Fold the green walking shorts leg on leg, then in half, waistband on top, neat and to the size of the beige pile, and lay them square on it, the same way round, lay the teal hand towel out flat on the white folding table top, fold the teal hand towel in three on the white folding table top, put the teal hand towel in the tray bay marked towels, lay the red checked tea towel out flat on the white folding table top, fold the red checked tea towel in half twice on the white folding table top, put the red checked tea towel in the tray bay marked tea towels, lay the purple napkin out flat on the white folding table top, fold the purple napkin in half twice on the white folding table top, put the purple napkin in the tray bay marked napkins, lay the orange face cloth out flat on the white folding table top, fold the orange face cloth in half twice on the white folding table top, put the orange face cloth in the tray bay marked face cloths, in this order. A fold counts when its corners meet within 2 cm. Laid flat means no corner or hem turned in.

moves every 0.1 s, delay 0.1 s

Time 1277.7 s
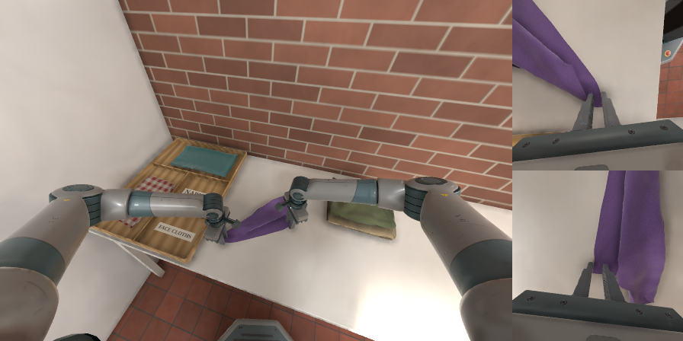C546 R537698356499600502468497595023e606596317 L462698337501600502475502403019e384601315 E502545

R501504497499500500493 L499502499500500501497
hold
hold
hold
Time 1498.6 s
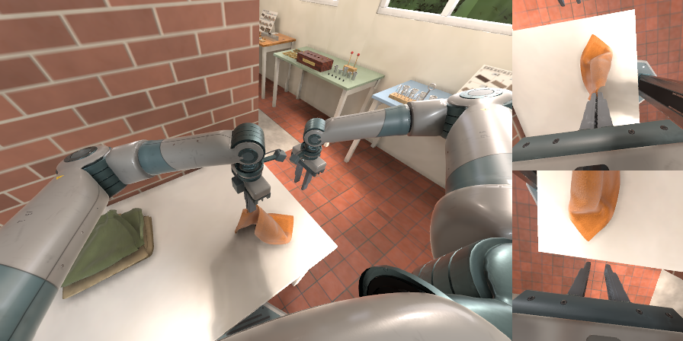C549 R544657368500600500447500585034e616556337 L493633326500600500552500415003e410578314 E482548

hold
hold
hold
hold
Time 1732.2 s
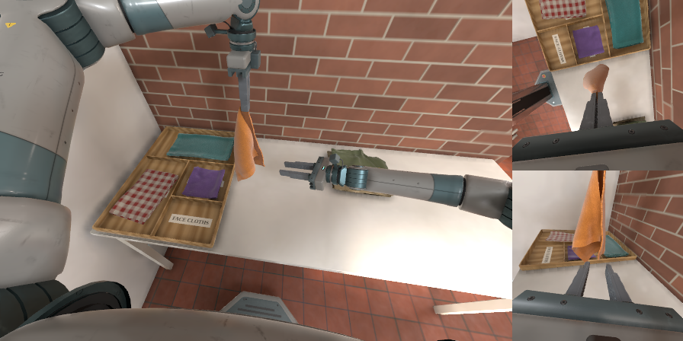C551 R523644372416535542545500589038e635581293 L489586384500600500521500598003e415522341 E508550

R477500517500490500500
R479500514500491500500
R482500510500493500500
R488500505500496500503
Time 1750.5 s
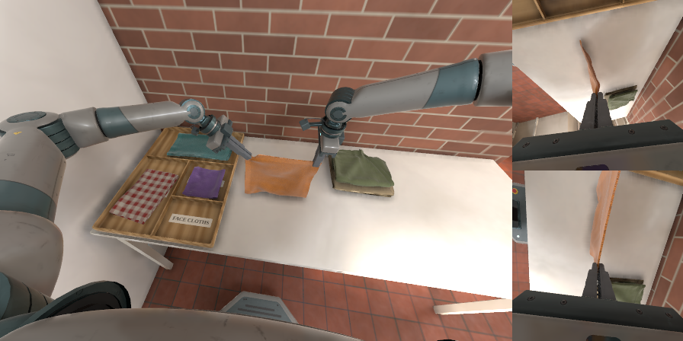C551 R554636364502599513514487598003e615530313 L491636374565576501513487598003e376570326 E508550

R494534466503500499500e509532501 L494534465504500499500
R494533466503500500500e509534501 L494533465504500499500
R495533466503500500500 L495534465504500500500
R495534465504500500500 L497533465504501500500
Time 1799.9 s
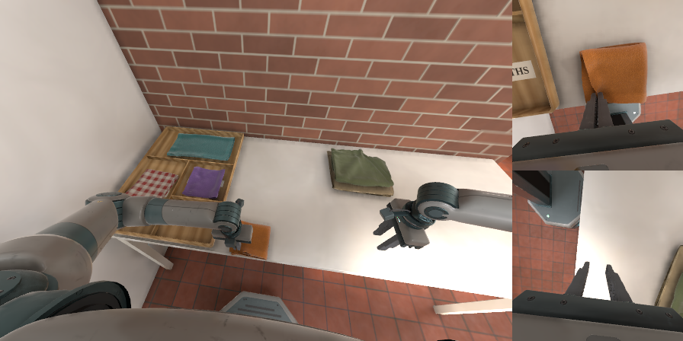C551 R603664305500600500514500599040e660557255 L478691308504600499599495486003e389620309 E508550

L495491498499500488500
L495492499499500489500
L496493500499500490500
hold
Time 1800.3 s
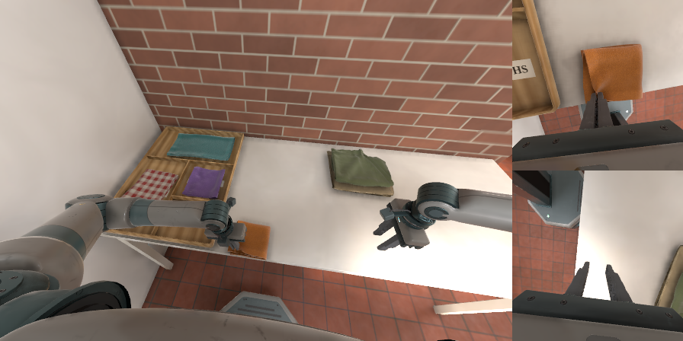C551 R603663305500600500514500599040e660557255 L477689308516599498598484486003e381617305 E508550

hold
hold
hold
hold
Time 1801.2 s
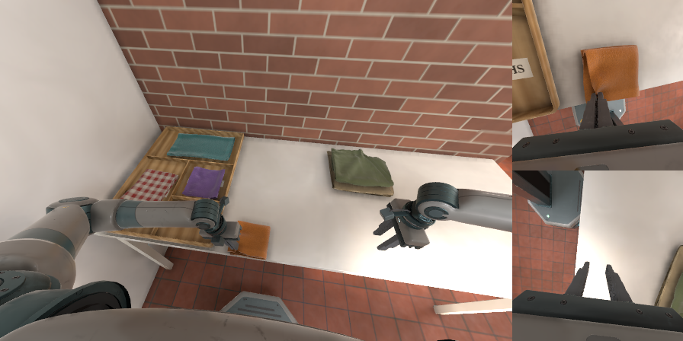C551 R603663305500600500514500599040e660557255 L477689308526596496595473487003e374615301 E508550

L497503498498500485500
L497503498498500484500
L498504499498500484500
L497503500498500486500
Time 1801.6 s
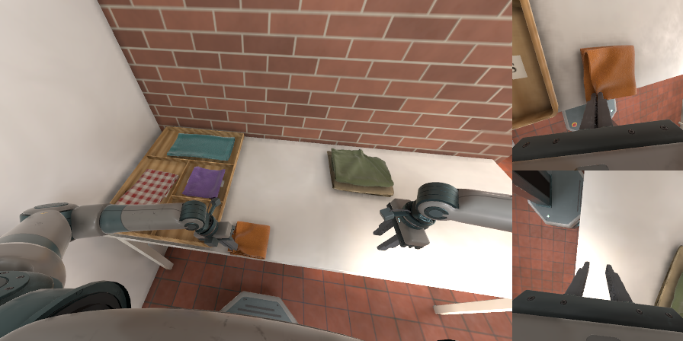C551 R603663305500600500514500599040e660557255 L476690307541591494590458487003e366612294 E508550

L497502500498500489500
L498501500499500493500
L499500500500500496500
L499500499
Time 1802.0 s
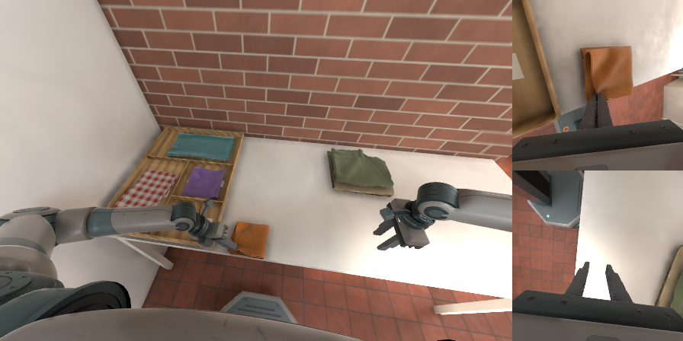C551 R603663305500600500514500599040e661557255 L476691308551585492585448488003e362609291 E508550

L499500499
hold
hold
hold
L496498500500500500515
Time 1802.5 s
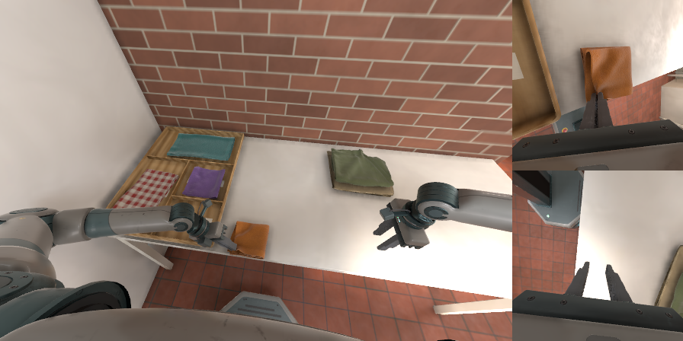C551 R603663305500600500514500599040e660557255 L476691308552585493584447488003e362609291 E508550

L493496500500500501523
L491494500501500505500
L490494500501500511500e507498512
L493493501502500516500e516503519
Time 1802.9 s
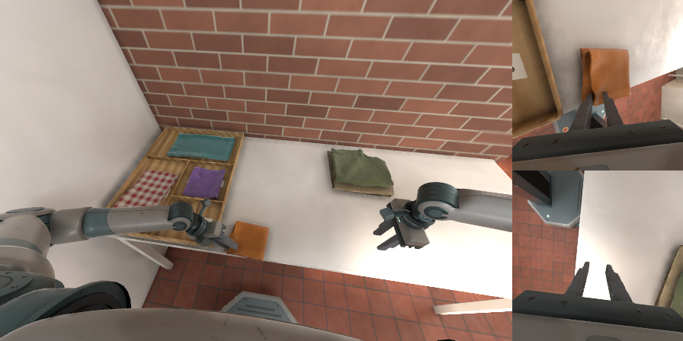C551 R603663305500600500514500599040e660557255 L474690308551586493585448488026e361608291 E508550

L495491501503500519500e523506524
L496491501503500520500e528510527
L497490501503500520500
L499489500503500520500
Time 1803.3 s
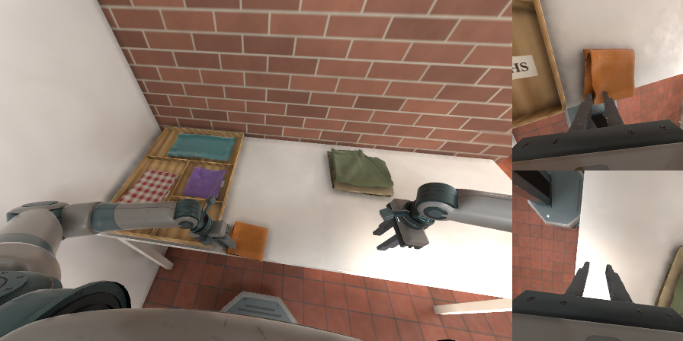C551 R603664305500600500514500599040e660557255 L472688308533594495594467487026e369611299 E508550

L500487500503500520500
L501488500503500518500
L501490499502500514500
L501493499502500509500
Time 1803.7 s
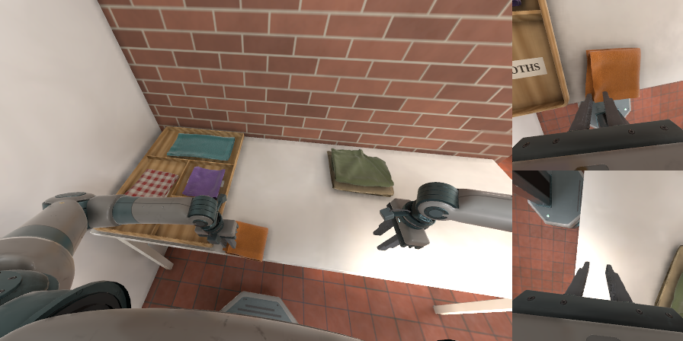C551 R603663305500600500514500599040e660557255 L472684308515599498598485486026e377613306 E508550

L500496499501500505500
hold
hold
L499499499
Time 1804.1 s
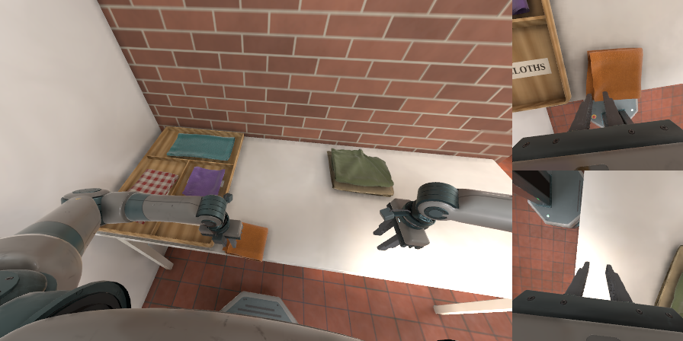C551 R603663305500600500514500599040e660557255 L472683308507600499599493486026e383615309 E508550

hold
L499499500500500499505
L499502504500501498500
L498505510499503496512
L499508518499504495500
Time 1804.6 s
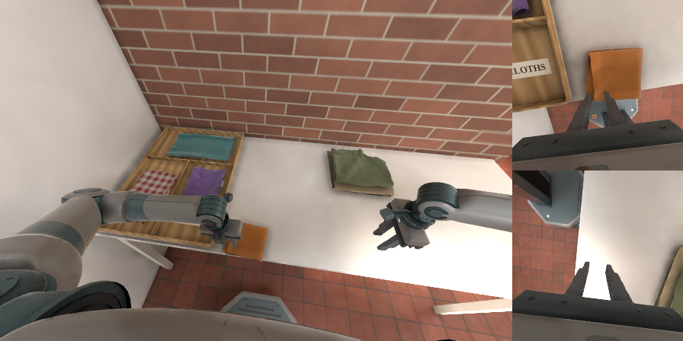C551 R603663305500600500514500599040e660557255 L472683308507600499599493486031e382615309 E508550

L499510524499505493505
L500509524499505493500
L499508520499504494500
L499505513
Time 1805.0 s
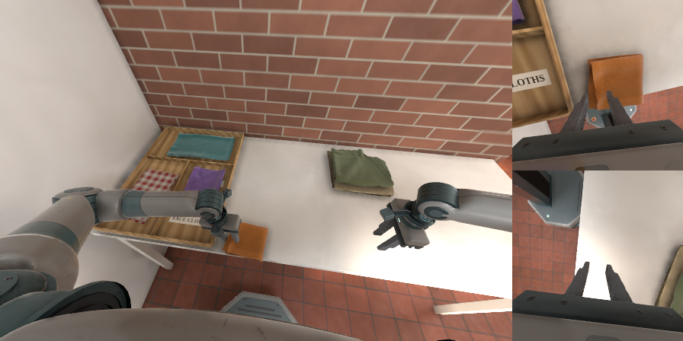C551 R603663305500600500514500599040e660557255 L472686315513599497597487481045e379612308 E508550

L499502507500501497500
hold
hold
hold
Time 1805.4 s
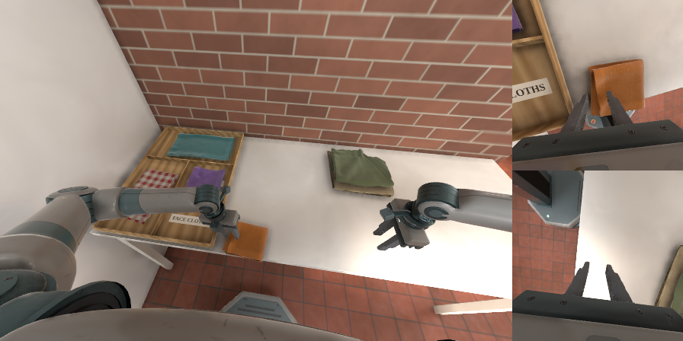C551 R603663305500600500514500599040e660557255 L472687318517598496596483479045e377611308 E508550

hold
L500503498500501500503
L499507496500503501495
L500511495500504501500
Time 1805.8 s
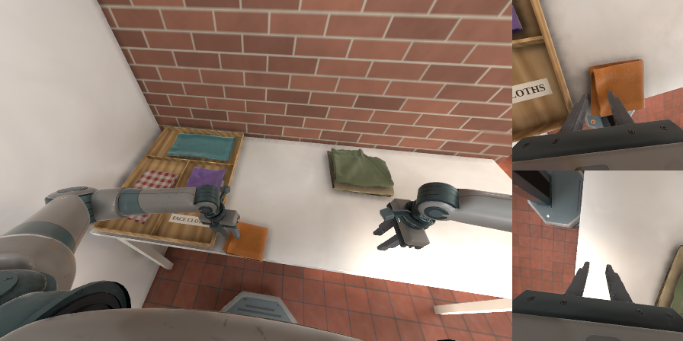C551 R603663305500600500514500599040e660557255 L472688318517598496596482479048e377611308 E508550

L500512495501505501500
L500513496
L500512497
L499509498
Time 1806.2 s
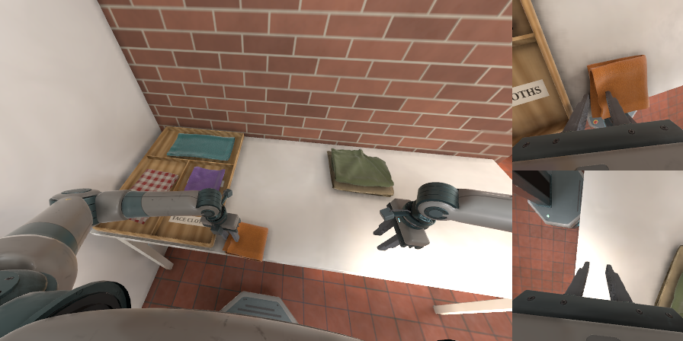C551 R603663305500600500514500599040e660557255 L473692317516599496595484475040e379613307 E508550

L499507499
hold
hold
hold
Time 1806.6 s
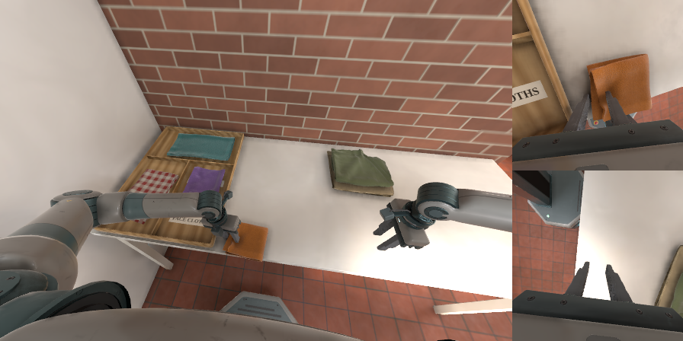C551 R603663305500600500514500599040e660557255 L473693317516599496595483474040e379614307 E508550

L499502498
L499502498499500500497
L500502498
L500502498499500499495
L501502498
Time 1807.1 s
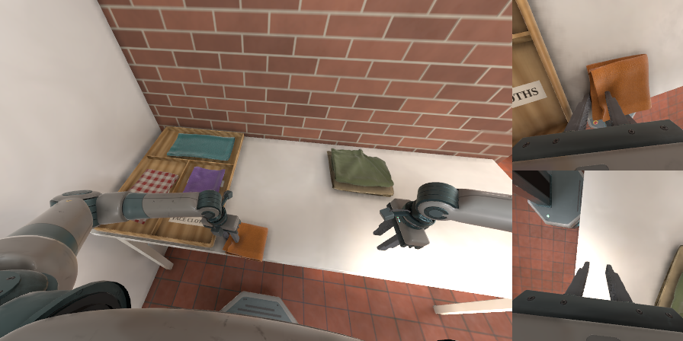C551 R603664305500600500514500599040e660557255 L473693317517598495595482474032e378614307 E508550

L500502498500500499497
L501501498500500501500
L501501498501500504497
L501501498502500508500e517503512
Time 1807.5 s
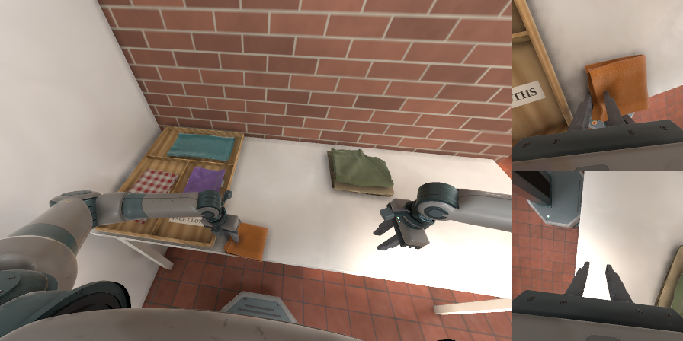C551 R603663305500600500514500599040e660557255 L474693317518598495595482474028e378614307 E508550

L501500498502500509496
L502500498502500507500
L501501497
hold
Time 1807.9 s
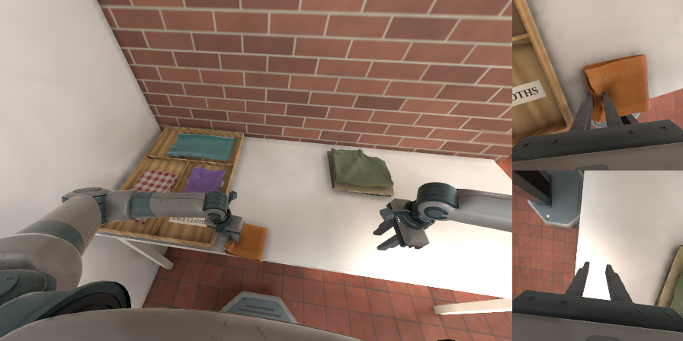C551 R603664305500600500514500599040e660557255 L474693317510599497596489474024e383615310 E508550

L500502497500500501497
L500502498500500500509
hold
hold
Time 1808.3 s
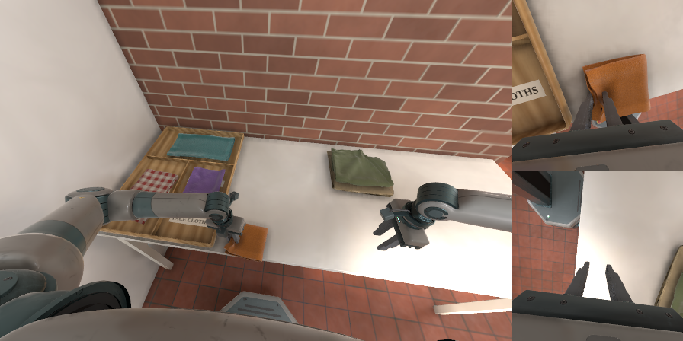C551 R603664305500600500514500599040e660557255 L474693316509600498596490474023e384615310 E508550

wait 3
L501501498499500499495
L502501498499500498490
L503501498
L503502498499500497494
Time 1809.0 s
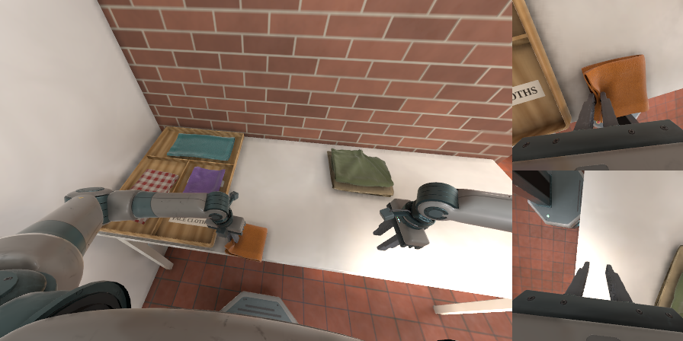C551 R603664305500600500514500599040e660557255 L475693316510599497596489474015e384615310 E508550

L503502498499500497500
L502502498499500496500
hold
hold
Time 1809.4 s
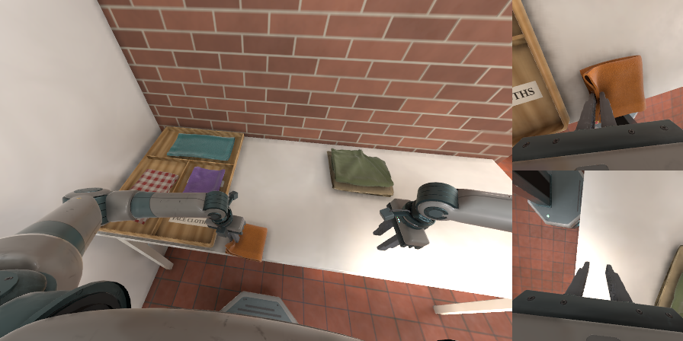C551 R603664305500600500514500599040e660557255 L476692316514599497596486474011e383615310 E508550

hold
hold
L501502498499500500495
L501501498500500501495
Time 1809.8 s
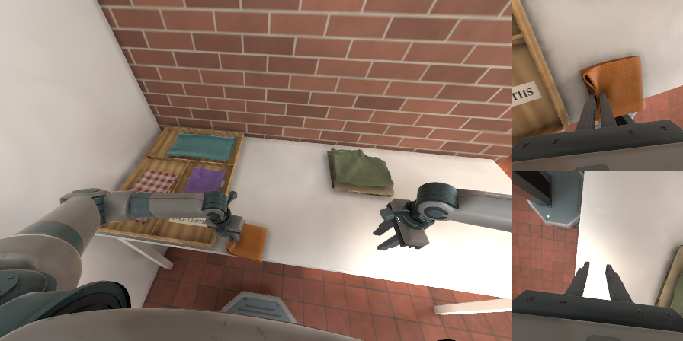C551 R603664305500600500514500599040e660557255 L476692316515599496595484474009e382615309 E508550

L500501498
hold
hold
hold
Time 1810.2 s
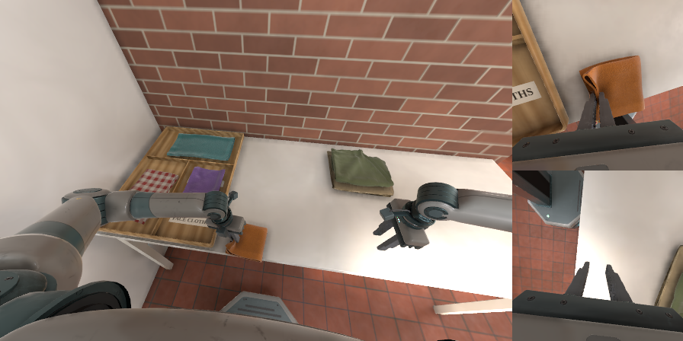C551 R603664305500600500514500599040e660557255 L476692316514599497595485474008e383615309 E508550

hold
L500499498500500501500
L500496498500500503500
L500492498501500504500
L501488498501500505500
L503485498501500505500
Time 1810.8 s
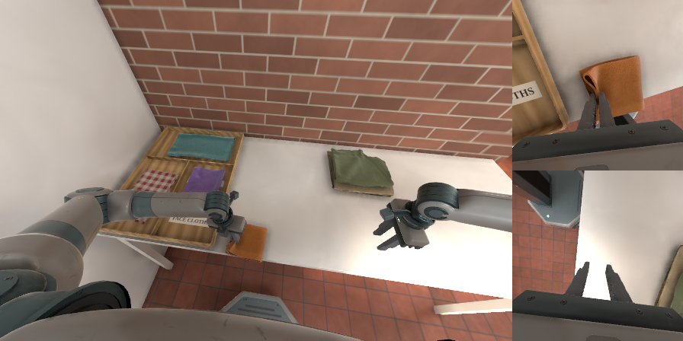C551 R603664305500600500514500599040e660557255 L477691316511599497596488474008e385615311 E508550

L505482498501500505500
L505482498501500504500
L504484499501500504500
L502489499
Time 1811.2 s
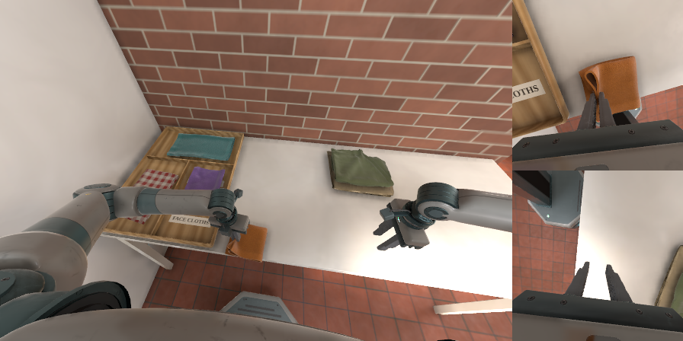C551 R603664305500600500514500599040e660557255 L478686315507600498596493474008e389615314 E508550

hold
L499497499
hold
hold
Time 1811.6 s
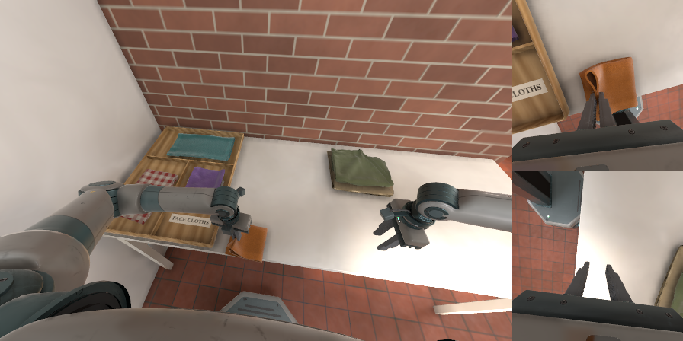C551 R603664305500600500514500599040e660557255 L479684315505600499596495474008e390615315 E508550

hold
L502493500
L504486500500499500500
L506477501500499501500
L506471501500499501500
